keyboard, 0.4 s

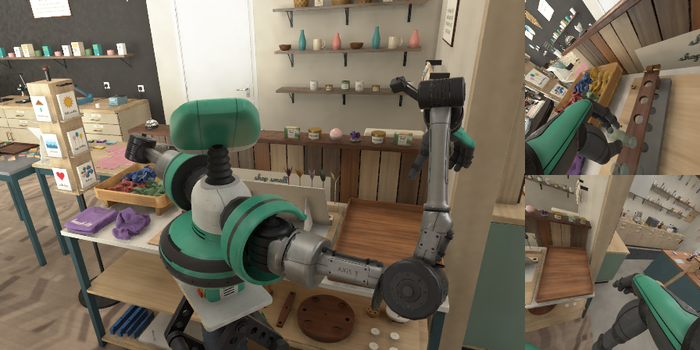R 351 319 731, -14 97 22, 85 1 53, 96, tips 15 -12 123, 21 106 124, 4 106 125, -13 107 122, -28 104 102. L -340 715 1591, -2 100 3, 46 3 -89, 17, tips 14 -29 124, 24 -61 125, 6 -61 125, -10 -43 56, -22 -42 51. Base. Camera 924, -2 40 92, 100 5 0

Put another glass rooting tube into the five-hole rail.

L> d1 f38 x15
